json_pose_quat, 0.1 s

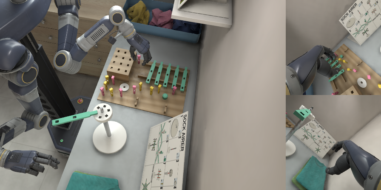R 255 -475 1046, 59 -2 -81, 79 21 57, 70, tips 15 4 125, 24 89 126, 6 89 125, -10 40 66, -21 39 60. L 461 84 1084, 0 0 -100, -98 18 0, 34, tips 15 -22 124, 24 -71 126, 7 -71 126, -10 -40 66, -21 -39 60. Base. Camera 623 -575 1893, -10 50 -86, 97 25 3
{"right": {"position": [0.255, -0.475, 1.046], "rotation": [0.246, 0.601, 0.738, 0.186], "gripper": 0.070, "thumb": [0.015, 0.004, 0.125], "index": [0.024, 0.089, 0.126], "middle": [0.006, 0.089, 0.125], "ring": [-0.010, 0.040, 0.066], "little": [-0.021, 0.039, 0.060]}, "left": {"position": [0.461, 0.084, 1.084], "rotation": [0.003, 0.642, -0.767, 0.000], "gripper": 0.034, "thumb": [0.015, -0.022, 0.124], "index": [0.024, -0.071, 0.126], "middle": [0.007, -0.071, 0.126], "ring": [-0.010, -0.040, 0.066], "little": [-0.021, -0.039, 0.060]}, "base": [0.000, 0.000, 0.000]}

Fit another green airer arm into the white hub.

{"right": {"position": [0.255, -0.476, 1.046], "rotation": [0.246, 0.601, 0.738, 0.185], "gripper": 0.071, "ring": [-0.010, 0.041, 0.066]}, "left": {"position": [0.469, 0.117, 1.051], "rotation": [0.003, 0.662, -0.749, 0.000]}}
